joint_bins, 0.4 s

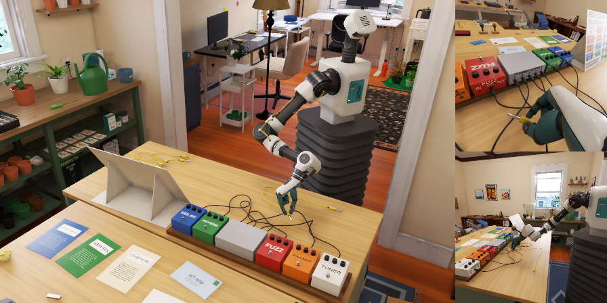R joints -18 47 113 2 -90 133, 344 -528 79, 42 -10 -90, -29 -96 -4, 0, tips 15 36 124, 16 58 126, 7 45 62, -10 43 56, -22 42 51. Torso joints 430. Base. Camera 1391 -1288 1051, -80 37 -48, 42 91 0

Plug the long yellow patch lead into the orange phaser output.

133 123 127 124 125 122 0 129 128 128 128 128 128 128 128 128 128 128 128 128 128 128 128 142 137 128
